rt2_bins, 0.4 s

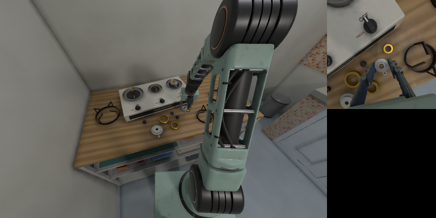R 514 -38 933, 18 0 -98, -1 -100 0, 45. Camera -2 132 1513, 66 -2 -75, -3 -100 0

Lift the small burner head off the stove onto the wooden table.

0 112 112 89 129 129 124 178
